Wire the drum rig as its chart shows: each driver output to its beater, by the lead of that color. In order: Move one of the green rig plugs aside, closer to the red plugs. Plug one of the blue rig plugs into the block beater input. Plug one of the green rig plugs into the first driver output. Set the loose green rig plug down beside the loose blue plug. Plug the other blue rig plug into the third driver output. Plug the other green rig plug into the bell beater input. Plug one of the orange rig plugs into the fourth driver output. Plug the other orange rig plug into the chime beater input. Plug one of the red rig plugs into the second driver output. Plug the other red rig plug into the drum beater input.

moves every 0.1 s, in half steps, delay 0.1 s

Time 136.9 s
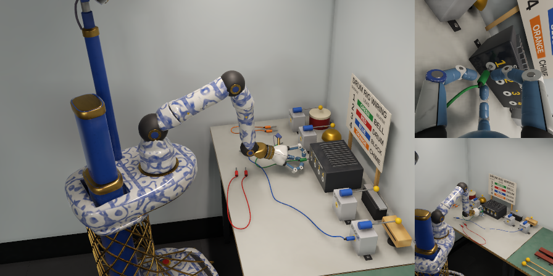C532 R582786657593536510527453416028t500478633i519511632m481511633e508685639

R487504498
Rt500501500
hold
hold
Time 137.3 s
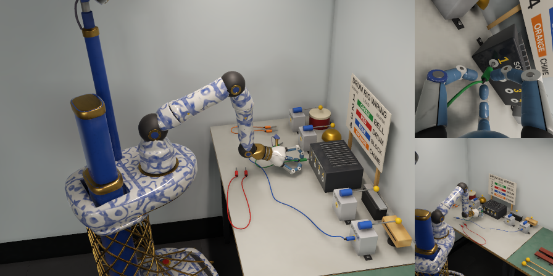C532 R580787656593536510527453416026t500479633i518510632m482510633e508685640

Rt500505500i495498500m505497500
Ri491495500
Ri496498500
Rt500504500i496497500m505497500
Rt500504500i500500499
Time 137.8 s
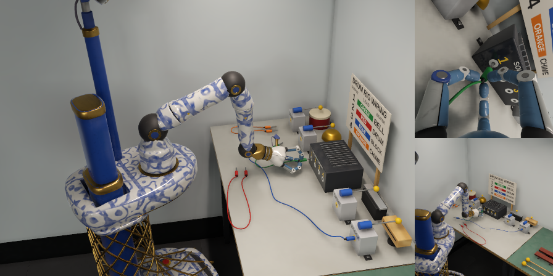C532 R580787656593536510527453416016t500484633i513508633m486508633e508685640

Rt500504500
Rt500502499i496497498m503498498
Rt500503497i493496496m505497496
Ri493496497
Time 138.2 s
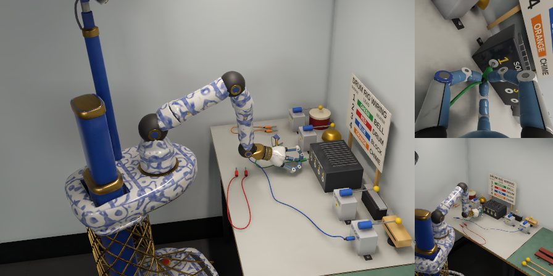C532 R580787656593536510527453416012t500487633i513508633m489506633e508685640

hold
hold
hold
R500498500
R500496497
